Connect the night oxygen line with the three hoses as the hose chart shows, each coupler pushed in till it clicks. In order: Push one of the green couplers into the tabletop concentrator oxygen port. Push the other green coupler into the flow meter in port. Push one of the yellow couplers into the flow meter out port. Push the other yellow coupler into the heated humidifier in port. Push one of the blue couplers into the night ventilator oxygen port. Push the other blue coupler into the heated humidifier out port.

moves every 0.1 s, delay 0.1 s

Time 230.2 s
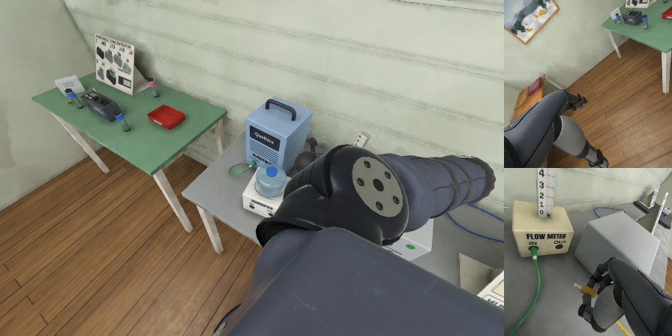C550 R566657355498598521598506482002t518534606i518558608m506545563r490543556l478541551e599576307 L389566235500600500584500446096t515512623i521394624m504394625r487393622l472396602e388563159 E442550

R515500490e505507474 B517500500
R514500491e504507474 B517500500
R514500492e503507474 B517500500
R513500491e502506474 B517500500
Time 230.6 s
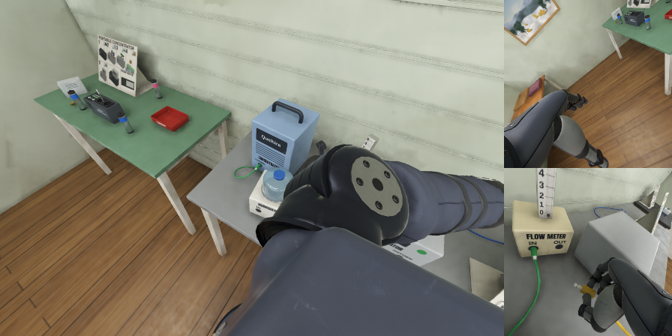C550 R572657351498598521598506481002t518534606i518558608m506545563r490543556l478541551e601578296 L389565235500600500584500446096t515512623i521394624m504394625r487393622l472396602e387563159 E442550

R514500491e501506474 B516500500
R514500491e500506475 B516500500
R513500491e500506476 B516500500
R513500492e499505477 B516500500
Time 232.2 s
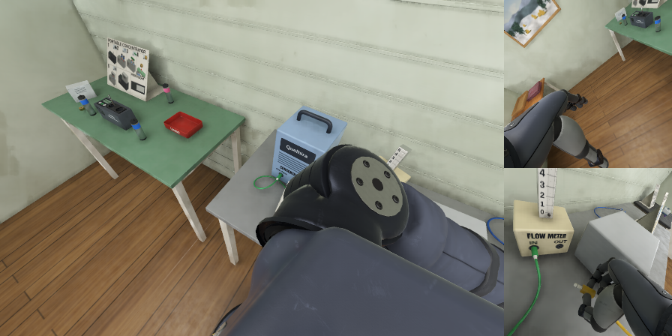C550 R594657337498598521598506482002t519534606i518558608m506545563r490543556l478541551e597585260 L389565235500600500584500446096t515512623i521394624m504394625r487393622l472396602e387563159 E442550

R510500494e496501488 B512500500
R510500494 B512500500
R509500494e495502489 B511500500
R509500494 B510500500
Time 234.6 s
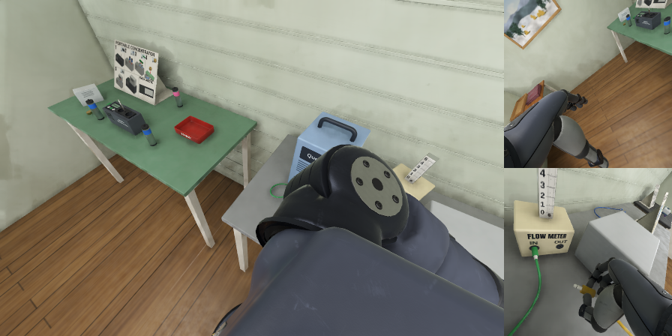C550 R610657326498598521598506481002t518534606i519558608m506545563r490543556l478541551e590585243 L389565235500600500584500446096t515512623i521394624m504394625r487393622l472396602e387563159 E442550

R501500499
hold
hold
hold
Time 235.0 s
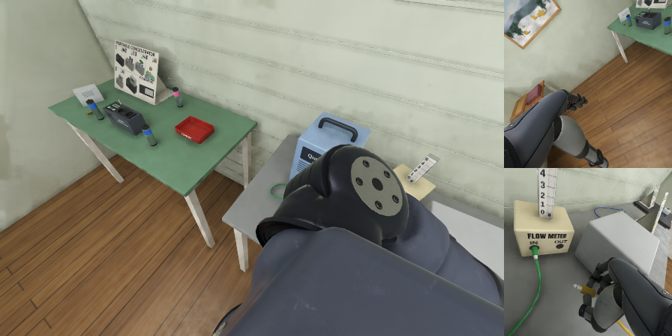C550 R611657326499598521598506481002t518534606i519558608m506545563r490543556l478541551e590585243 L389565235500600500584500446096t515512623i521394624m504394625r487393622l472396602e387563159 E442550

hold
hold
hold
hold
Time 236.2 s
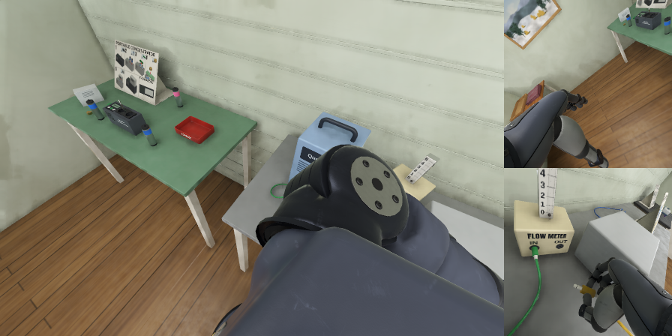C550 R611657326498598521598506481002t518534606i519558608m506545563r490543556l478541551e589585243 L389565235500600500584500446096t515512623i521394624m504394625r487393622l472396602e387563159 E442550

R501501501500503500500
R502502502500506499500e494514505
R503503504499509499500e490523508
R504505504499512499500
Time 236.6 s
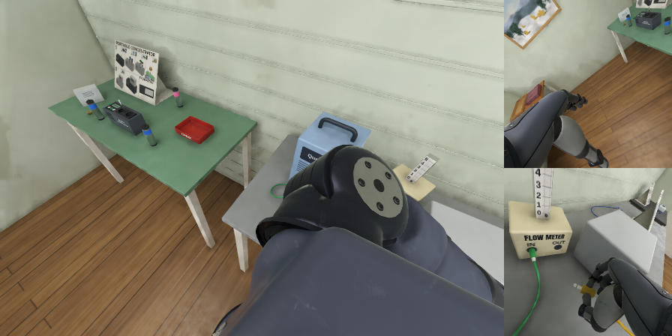C550 R611657327500598521597505476002t518534606i519558608m506545563r490543556l478541551e588587244 L389565235500600500584500446096t515512623i521394624m504394625r487393622l472396602e387563159 E442550

R505505505499513498500
R505505505499513498500
R505505506499513498500
R505505505499514498500
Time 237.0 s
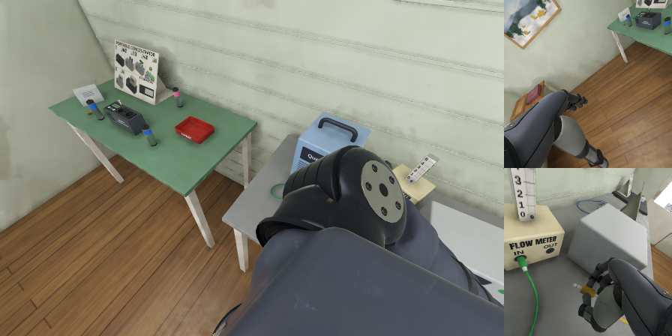C550 R613660328506598519590502457002t518534606i519558608m506545563r490543556l478541551e586596250 L389565235500600500584500446096t515512623i521394624m504394625r487393622l472396602e387563159 E442550

R505505505499513499500
R505505505498513499500
R505505505498513498500
R505505506499513498500
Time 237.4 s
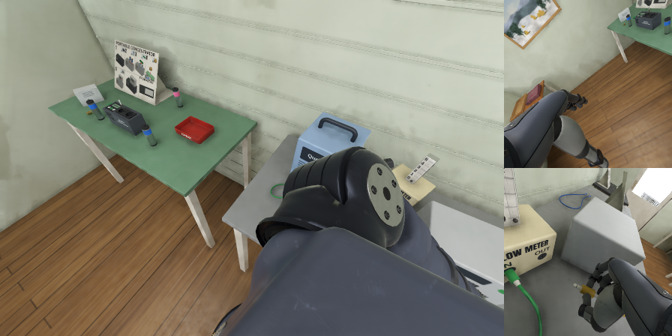C550 R616662331512598515580500440002t518534606i519558608m506545563r490543556l478541551e585602258 L389565235500600500584500446096t515512623i521394624m504394625r487393622l472396602e387563159 E442550

R506505506499513498500
R506505506499513498500
R505506505499513499500e498507520
R505506505499513499500
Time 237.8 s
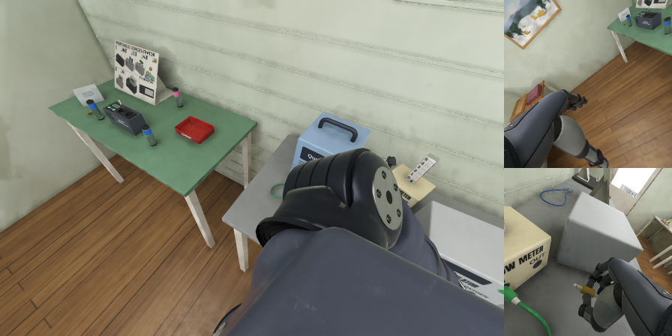C550 R619664333517598511566497425002t518534606i519558608m506545563r490543556l478541551e583606267 L389565235500600500584500446096t515512623i521394624m504394625r487393622l472396602e387563159 E442550

R504504505499511499500
R503503504499508499500
R501502501500505499500
hold
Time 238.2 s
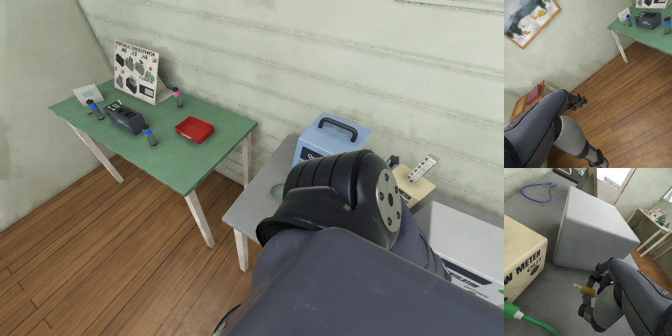C550 R620666334520598507554495416002t518534606i519558608m506545563r490543556l478541551e582608274 L389565235500600500584500446096t515512623i521394624m504394625r487393622l472396602e387563159 E442550

R500499500
hold
hold
hold
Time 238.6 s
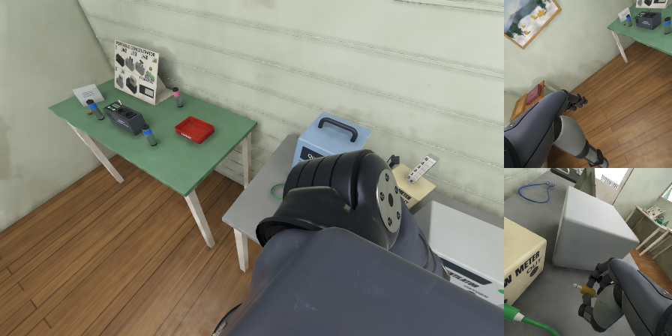C550 R620666334520598507554495416002t518534606i519558608m506545563r490543556l478541551e582609275 L389565235500600500584500446096t515512623i521394624m504394625r487393622l472396602e387563159 E442550

hold
R503502501499500499500
R506504503497501498500
R508506506496502498500
R510508508495502498500
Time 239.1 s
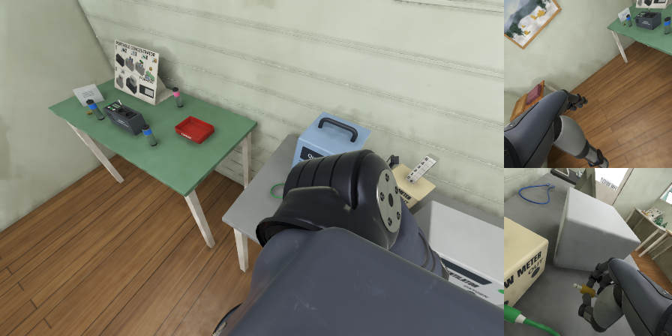C550 R622667335522597505553493416002t518534606i519558608m506545563r490543556l478541551e582609277 L389565235500600500584500446096t515512623i521394624m504394625r487393622l472396602e387563160 E442550

R512508507495502497500
R512508507495502497500
R511507507496502497500
R512506507497502498500
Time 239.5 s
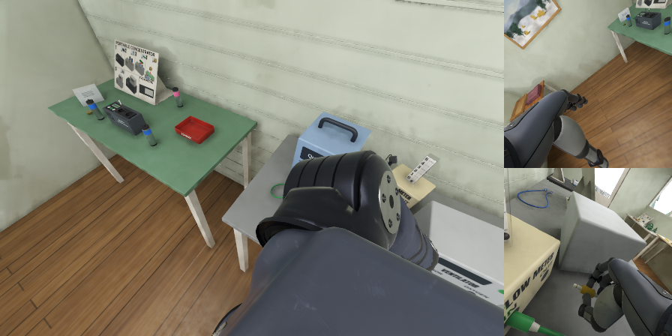C550 R627670338525597497550484415002t518534606i519558608m506545563r490543556l478541551e582608286 L389565235500600500584500446096t515512623i521394624m504394625r487393622l472396602e387563159 E442550

R512505507
R512505507
R511503506
R508502504t502508496
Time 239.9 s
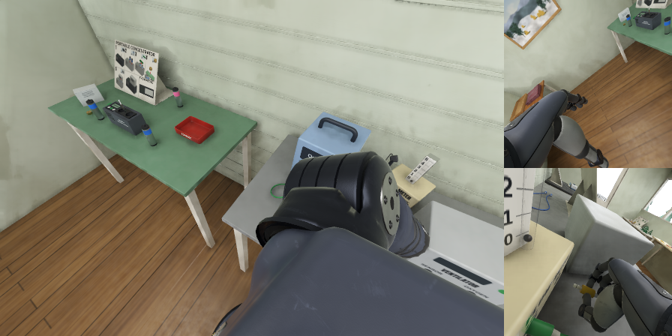C550 R632673341527596494548481415002t518534606i519558608m506545563r490543556l478541551e582608293 L389565235500600500584500446096t515512623i521394624m504394625r487393622l472396602e387563159 E442550

R504501503
hold
hold
hold
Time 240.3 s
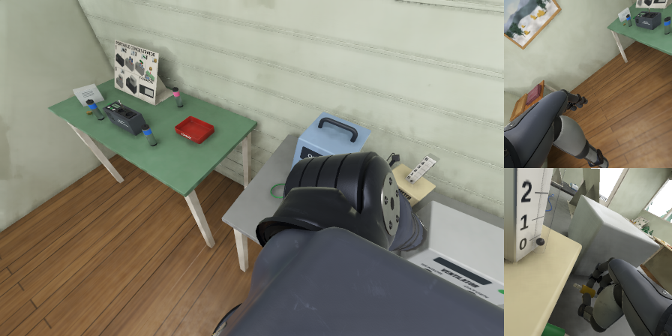C550 R634673342527596494548481415002t519534606i519558608m506545563r490543556l478541551e582607296 L389565235500600500584500446096t515512623i521394624m504394625r487393622l472396602e387563159 E442550

hold
hold
hold
hold
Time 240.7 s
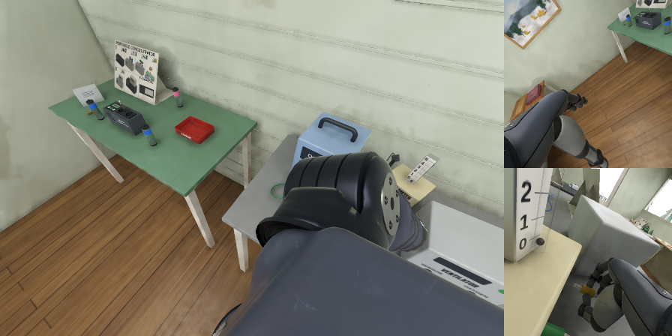C550 R634673342527596494548481415002t519534606i519558608m506545563r490543556l478541551e582607296 L389565235500600500584500446096t515512623i521394624m504394625r487393622l472396602e387563159 E442550

hold
hold
hold
hold
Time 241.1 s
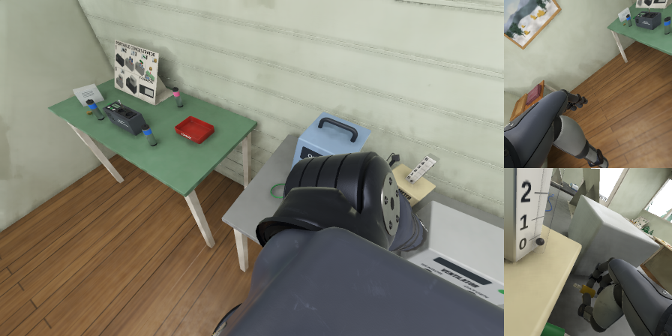C550 R634673342527596494548481415002t519534606i519558608m506545563r490543556l478541551e582607296 L389565235500600500584500446096t515512623i521394624m504394625r487393622l472396602e387563159 E442550

hold
hold
hold
hold
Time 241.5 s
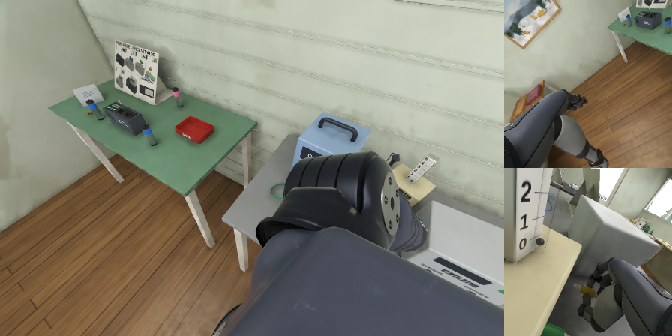C550 R634673342527596494548481415002t519534606i519558608m506545563r490543556l478541551e582607296 L389565235500600500584500446096t515512623i521394624m504394625r487393622l472396602e387563159 E442550

hold
hold
hold
hold
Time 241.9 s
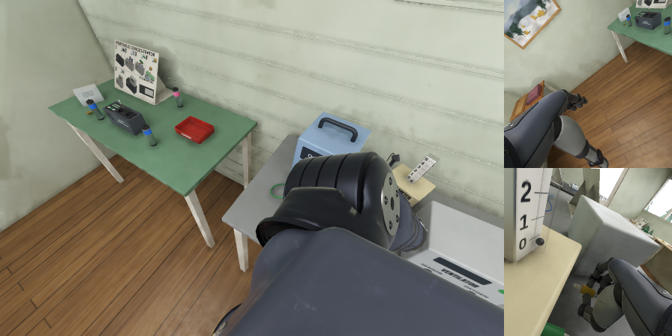C550 R634673342527596494548481415002t519534606i519558608m506545563r490543556l478541551e582607296 L389565235500600500584500446096t515512623i521394624m504394625r487393622l472396602e387563159 E442550

hold
hold
hold
hold
R502500502
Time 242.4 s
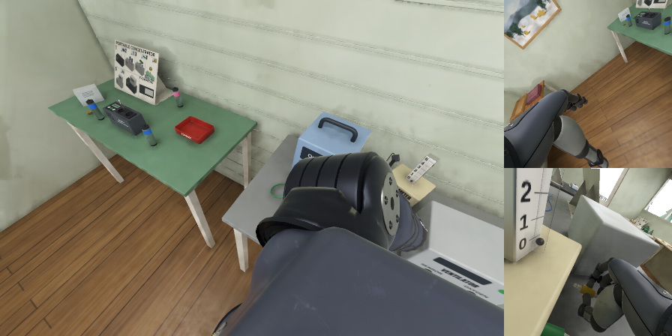C550 R634673342527596494548481415002t519534606i519558608m506545563r490543556l478541551e582607296 L389565235500600500584500446096t515512623i521394624m504394625r487393622l472396602e387563159 E442550

R504500503
R504500504
R503500504
R503500504
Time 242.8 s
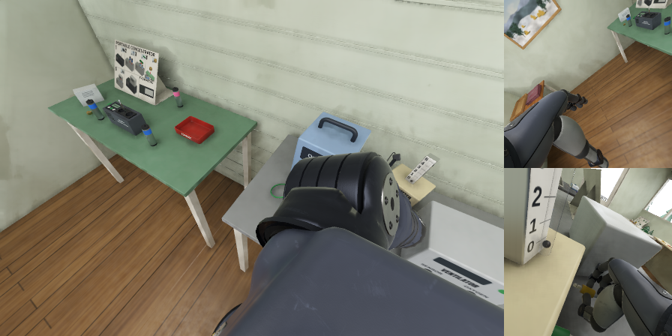C550 R636674343527596494548481415002t519534606i519558608m506545563r490543556l478541551e582606297 L389565235500600500584500446096t515512623i521394624m504394625r487393622l472396602e387563159 E442550

R503500502
R503500501
R502500501
R502500501
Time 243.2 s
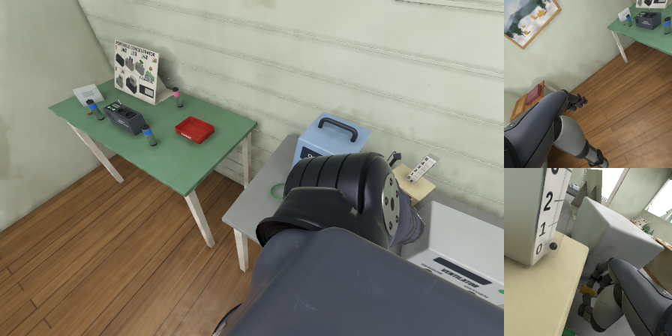C550 R637674344527596494548481415002t519534606i519558608m506545563r490543556l478541551e582606299 L389565235500600500584500446096t515512623i521394624m504394625r487393622l472396602e387563159 E442550

R502500501
hold
R501499501
R501499501
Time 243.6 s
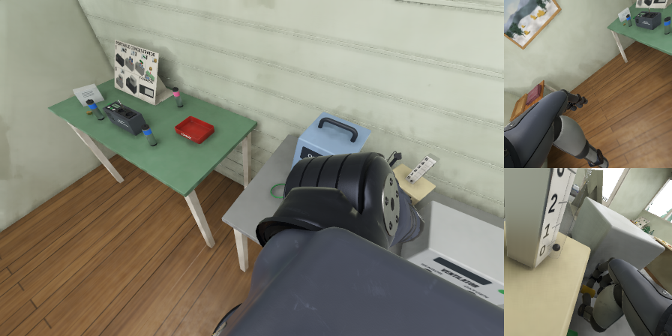C550 R638674344527596494548481415002t519534606i519558608m506545563r490543556l478541551e582606300 L389565235500600500584500446096t515512623i521394624m504394625r487393622l472396602e387563159 E442550

R502499501
R502500501
hold
R501500501
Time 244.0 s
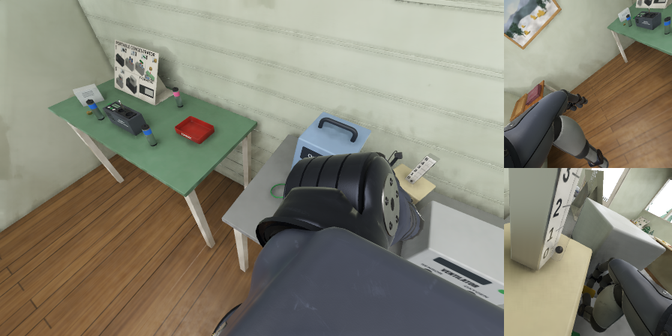C550 R638674345527596494548481415002t519534606i519558608m506545563r490543556l478541551e582605301 L389565235500600500584500446096t515512623i521394624m504394625r487393622l472396602e387563159 E442550

R502500502
hold
R502500502t502509495i501491495
R502500502
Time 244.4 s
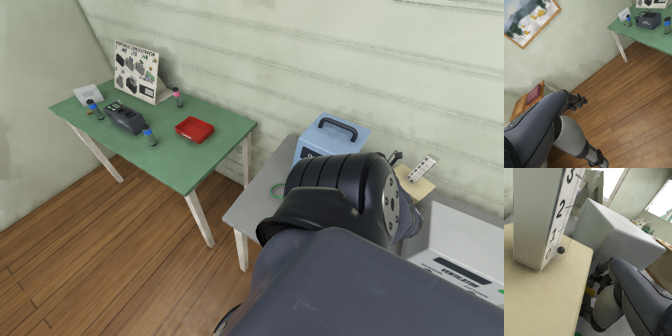C550 R639674345527596494548481415002t519534606i519558608m506545563r490543556l478541551e582605302 L389565235500600500584500446096t515512623i521394624m504394625r487393622l472396602e387563159 E442550

R500500500
hold
hold
hold
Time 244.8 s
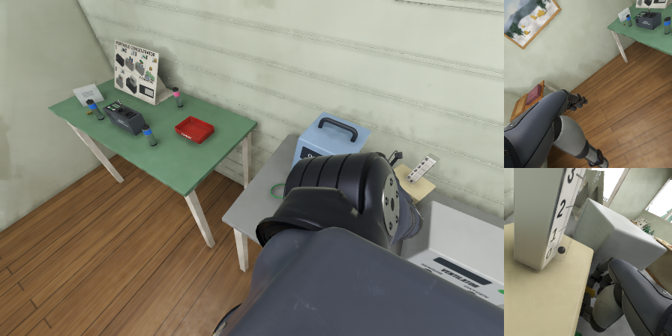C550 R639674345527596494548481415002t520534605i519558608m506545563r490543556l478541551e582605301 L389565235500600500584500446096t515512623i521394624m504394625r487393622l472396602e387563159 E442550

hold
hold
hold
hold
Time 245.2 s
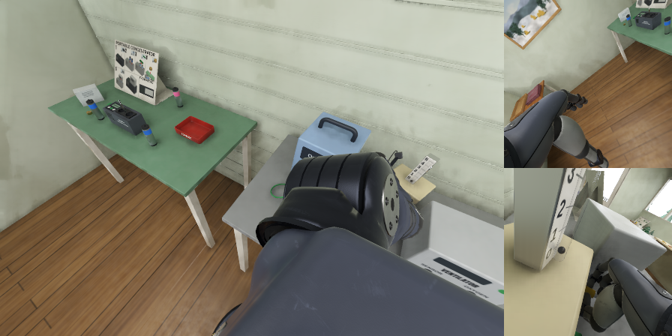C550 R639674345527596494548481415002t520534605i519558608m506545563r490543556l478541551e582605301 L389565235500600500584500446096t515512623i521394624m504394625r487393622l472396602e387563159 E442550

hold
hold
hold
hold
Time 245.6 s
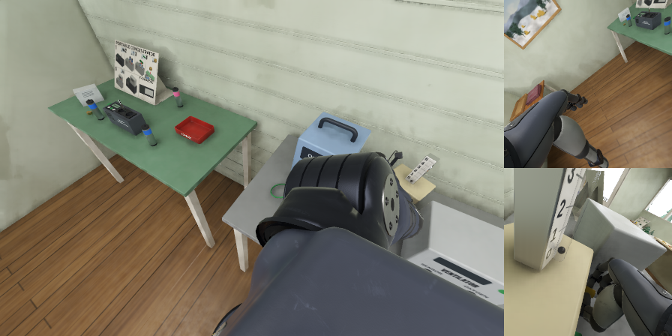C550 R639674345527596494548481415002t520534605i519558608m506545563r490543556l478541551e582605301 L389565235500600500584500446096t515512623i521394624m504394625r487393622l472396602e387563159 E442550

hold
hold
hold
Rt500508496
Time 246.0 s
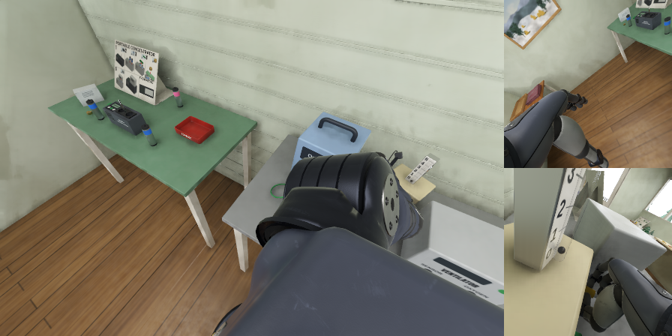C550 R639674345527596494548481415002t520534605i519558608m506545563r490543556l478541551e582605301 L389565235500600500584500446096t515512623i521394624m504394625r487393622l472396602e387563159 E442550

hold
hold
hold
hold
